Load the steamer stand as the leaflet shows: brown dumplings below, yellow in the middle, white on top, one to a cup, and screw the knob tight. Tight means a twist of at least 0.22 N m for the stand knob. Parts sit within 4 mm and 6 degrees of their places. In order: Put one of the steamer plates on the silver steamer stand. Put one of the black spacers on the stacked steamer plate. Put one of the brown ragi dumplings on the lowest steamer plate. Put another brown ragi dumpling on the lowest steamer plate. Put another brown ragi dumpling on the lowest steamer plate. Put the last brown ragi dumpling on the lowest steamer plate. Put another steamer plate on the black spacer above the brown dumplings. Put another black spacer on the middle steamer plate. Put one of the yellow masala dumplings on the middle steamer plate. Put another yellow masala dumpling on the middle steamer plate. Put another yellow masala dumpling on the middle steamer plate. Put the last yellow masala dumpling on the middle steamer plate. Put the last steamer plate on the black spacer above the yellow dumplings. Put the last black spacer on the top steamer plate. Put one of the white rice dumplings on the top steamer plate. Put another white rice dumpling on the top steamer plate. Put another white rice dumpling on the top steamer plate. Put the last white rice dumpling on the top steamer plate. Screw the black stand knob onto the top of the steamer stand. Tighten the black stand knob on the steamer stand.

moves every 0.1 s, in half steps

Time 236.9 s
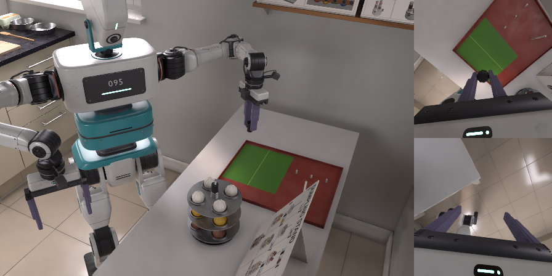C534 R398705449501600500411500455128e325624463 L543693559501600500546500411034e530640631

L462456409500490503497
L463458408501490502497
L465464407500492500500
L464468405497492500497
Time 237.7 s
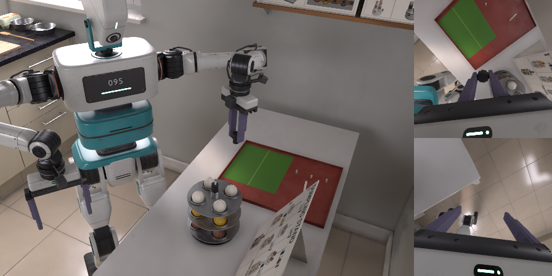C534 R398705448501600500411500455128e325624462 L526678517501600501559500419034e546634585

L461496402498490501500e491482403
L460500400498492501500
L460500396497492500500e475472404
L459502399499490498500
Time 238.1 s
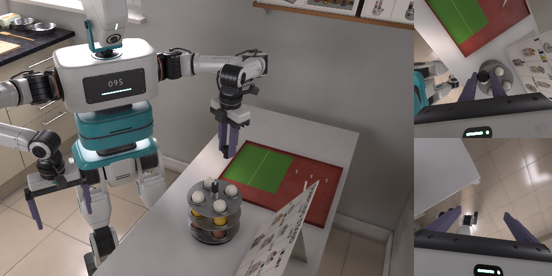C534 R398705448501600500411500455128e325624463 L517678495500600501564501423034e542629562

L463500404497490500500
L468508417497492500500
L475516434497494500500
L487522462
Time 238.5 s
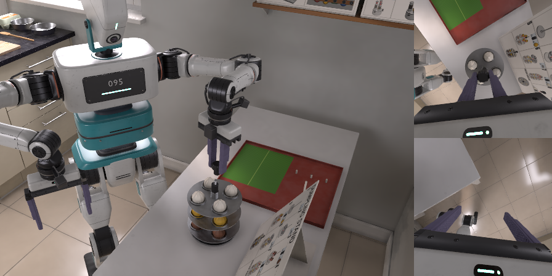C534 R398705448501600500411500455128e325624462 L510679479500600501569501427034e534627545

L498522487
L502514499
hold
hold
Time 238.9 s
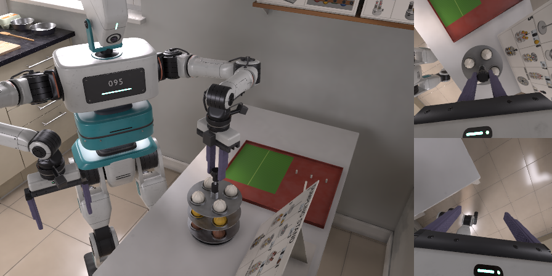C534 R398705449501600500411500455128e325624463 L509683475500600500569500428034e534629544

hold
L498502501
L498504504
L498506504
L497506502
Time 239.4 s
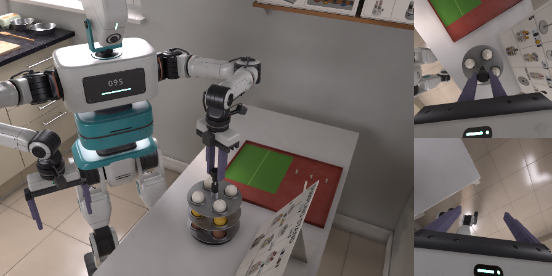C534 R398705449501600500411501455128e325624463 L509684476500600500569500428034e534629545

L498502501
hold
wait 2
L500502500
L500504500
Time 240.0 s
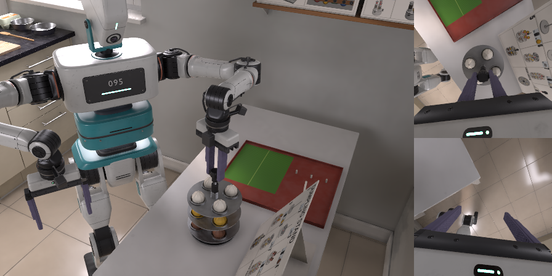C534 R398705449501600500411500455128e325624463 L508684476500600500569500428034e534629545

L500504500
L501504502
L501504502
L500504500
